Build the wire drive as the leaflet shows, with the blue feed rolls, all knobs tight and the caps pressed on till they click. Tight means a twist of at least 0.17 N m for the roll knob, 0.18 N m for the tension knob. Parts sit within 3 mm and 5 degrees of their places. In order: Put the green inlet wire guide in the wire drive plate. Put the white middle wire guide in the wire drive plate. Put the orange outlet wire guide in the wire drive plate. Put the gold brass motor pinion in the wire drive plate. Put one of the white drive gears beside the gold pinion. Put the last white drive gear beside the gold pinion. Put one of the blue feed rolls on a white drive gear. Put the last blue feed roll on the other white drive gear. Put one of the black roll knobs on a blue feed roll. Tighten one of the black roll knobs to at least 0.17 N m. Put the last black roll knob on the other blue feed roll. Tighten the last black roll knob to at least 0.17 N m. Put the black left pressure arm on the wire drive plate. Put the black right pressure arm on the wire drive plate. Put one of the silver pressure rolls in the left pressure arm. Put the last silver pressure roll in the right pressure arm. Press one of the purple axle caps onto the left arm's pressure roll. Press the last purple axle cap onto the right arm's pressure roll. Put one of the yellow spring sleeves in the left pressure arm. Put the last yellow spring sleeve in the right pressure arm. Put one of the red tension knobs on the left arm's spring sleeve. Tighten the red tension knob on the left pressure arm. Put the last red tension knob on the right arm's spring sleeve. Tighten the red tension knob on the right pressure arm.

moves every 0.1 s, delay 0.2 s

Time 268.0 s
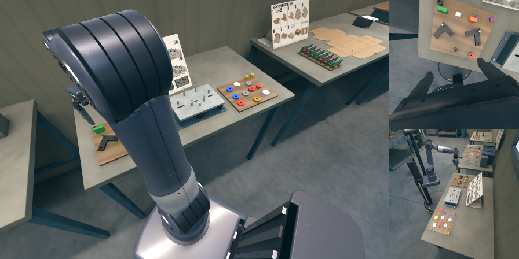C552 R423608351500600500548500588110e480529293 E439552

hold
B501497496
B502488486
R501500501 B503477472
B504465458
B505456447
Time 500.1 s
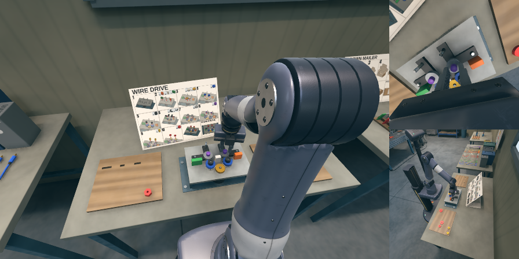C546 R533641361500600500600500490023e533530293 E490546

R551496516500499500510
R556503518
R557507519
R557509519
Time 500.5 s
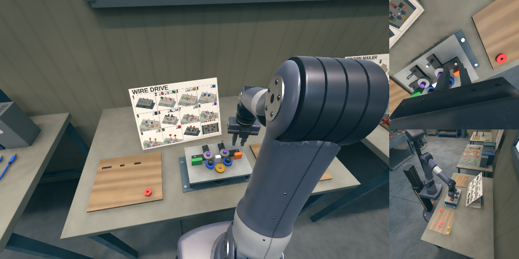C546 R551637367499600500600501491032e539532299 E490546

R557509519500499499500
R557509520
R557509521
R556510520
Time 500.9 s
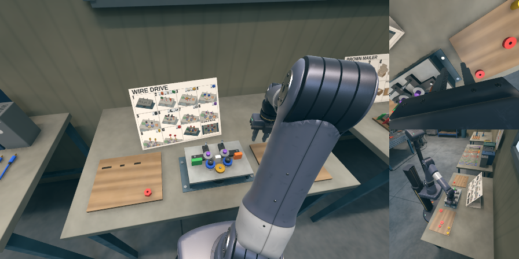C546 R575641375499600499600501492033e550539310 E490546

R556510518
R556509517
R555508517501499499500
R550509516
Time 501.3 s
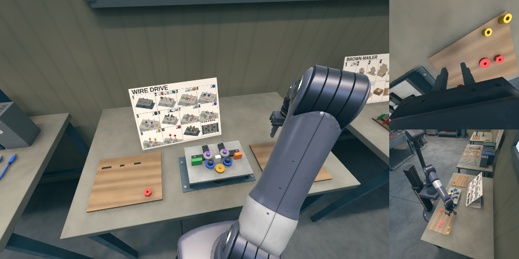C546 R600645383499600499600501492033e563549320 E490546

R541511514
R529514510
R518516506
R509513503
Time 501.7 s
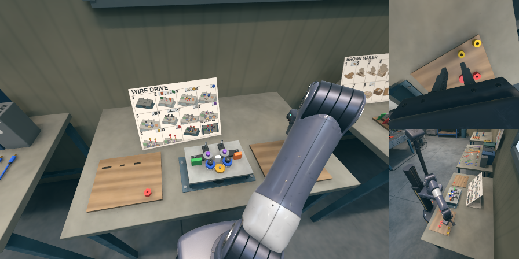C546 R620649390499600500600501493033e574561327 E490546

R503509501
hold
hold
hold
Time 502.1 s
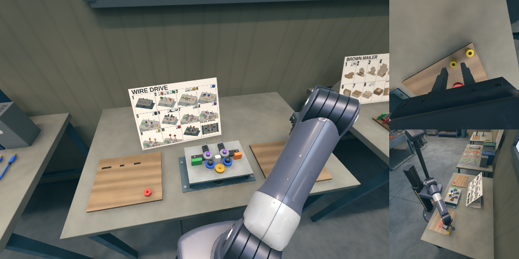C546 R623655391500600500600500493033e576564329 E490546

hold
hold
R498499499
hold
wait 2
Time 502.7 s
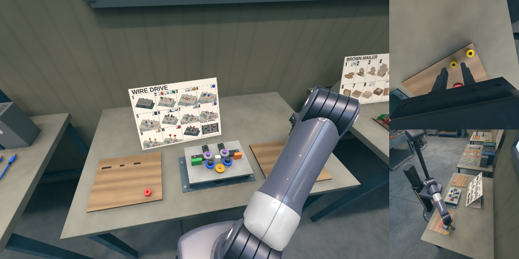C546 R623655391500600500600500493033e576564328 E490546

R499503499
R499508499
R500514499
R500517499
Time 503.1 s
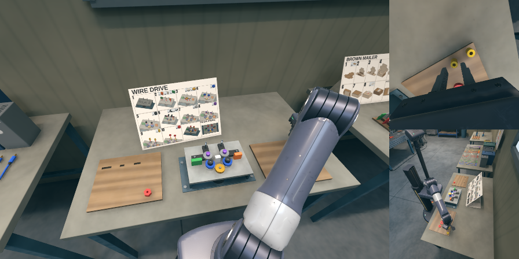C546 R623656391500600500600500493033e576565329 E490546

R500515499
R500511499
R499507499
R499504500
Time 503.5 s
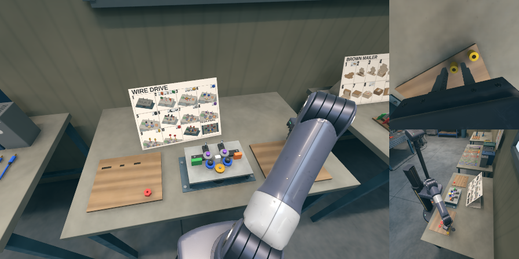C546 R623663391500600500600500493033e577567330 E490546

hold
hold
R500499499500500500466
hold
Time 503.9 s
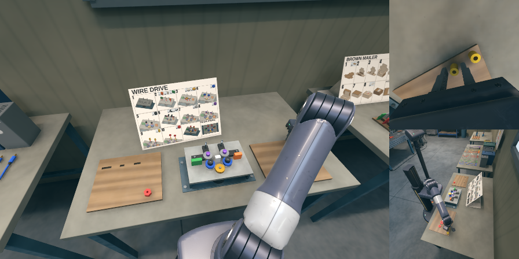C546 R623664391500600500600500493033e577568331 E490546

hold
R499499499
hold
hold
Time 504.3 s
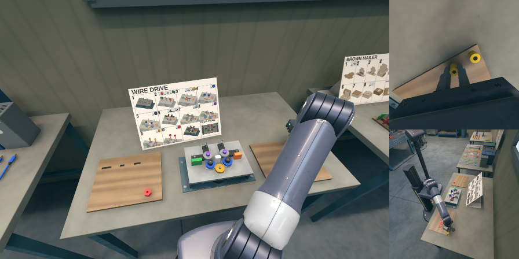C546 R623664391500600500600500493018e577568331 E490546

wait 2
R499494499
R496488499
R486482497
R474478495500499500500
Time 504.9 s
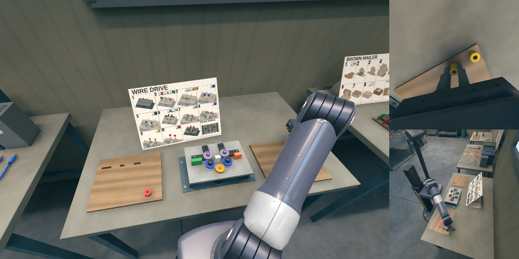C546 R622662391500600500600500493018e576566330 E490546

R460478492500496500500
R449481489500493500500
R444483488500492500500
R442483488499491501500
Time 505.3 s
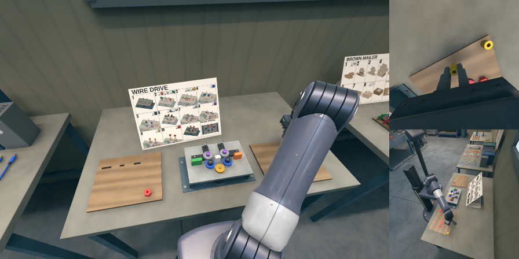C546 R606653388500600500600500498018e566555325 E490546

R443484487499491501500
R443483486500491501500
R444484487500491500500
R443485487500491500500
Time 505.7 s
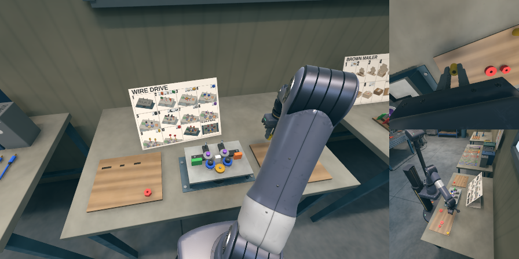C546 R582646383500600500599500512018e552543317 E490546

R444484487499491501500
R443482487499491501500
R443482488500491501500
R443484489500491501500
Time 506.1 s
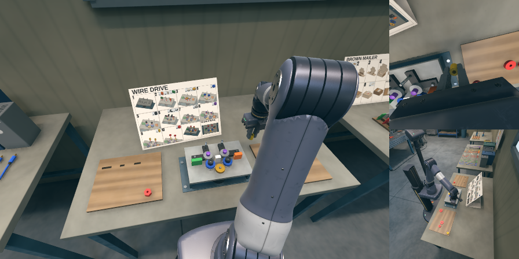C546 R557639378500600500597500525018e541536308 E490546

R443484490500491501500
R443483491500491501500
R446484491500492501500
R451488491500493500500
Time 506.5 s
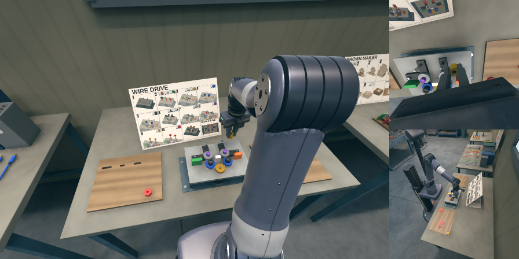C546 R532632373500600500592500538018e532532299 E490546

R459495492499495500500
R468501493
R480507496
R492511498
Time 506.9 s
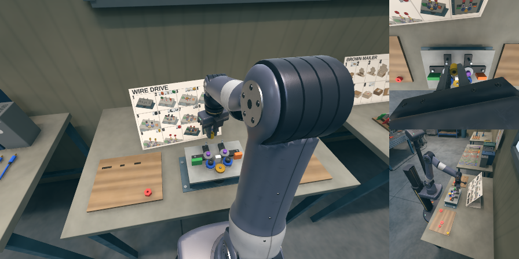C546 R514630370501600499589500545018e527531297 E490546

R498510499
R500507499
hold
hold
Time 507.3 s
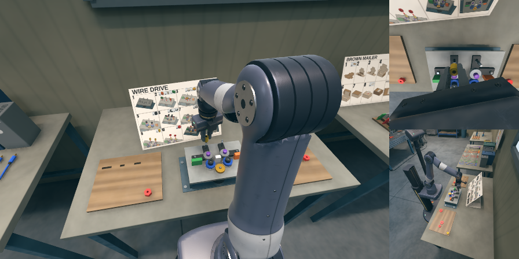C546 R511634369500600499589500545018e526532298 E490546

hold
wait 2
R502500500
hold
hold
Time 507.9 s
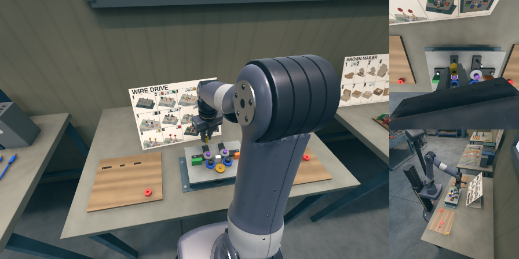C546 R512634369500600499589500545018e526532298 E490546

hold
R500501498
R500503498
R501505498
R501507499
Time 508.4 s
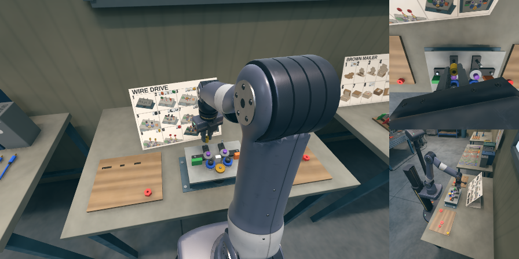C546 R512635369500600499589500545018e526532299 E490546

R500508499
R500507499500501500500
R501505499501507500500
R501503499501515500500
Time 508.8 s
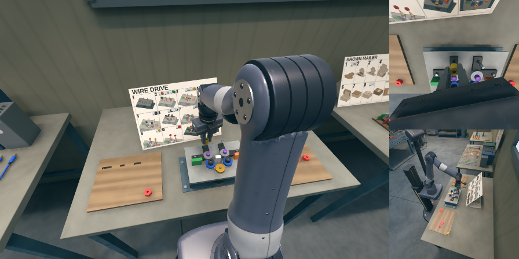C546 R512638369500600499590500545018e526533300 E490546

R501501499500518500500
R501501499500518500500
R501502499500518501500
R501503499500519501500
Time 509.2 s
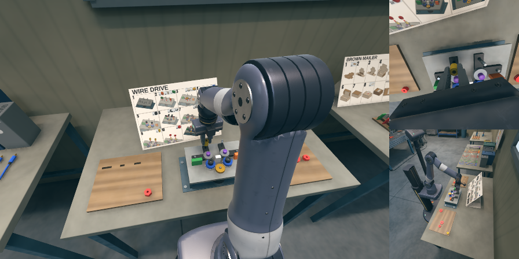C546 R512639369500600500597500525018e526533300 E490546

R501503499499519500500
R501504499499517500500
R501504499499510500500
R500502499500504500500
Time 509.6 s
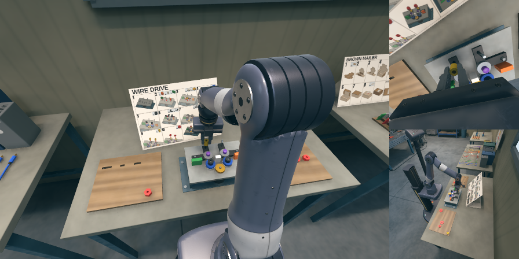C546 R512639369500600500600500497018e526533300 E490546

hold
hold
R501503499
R501507499
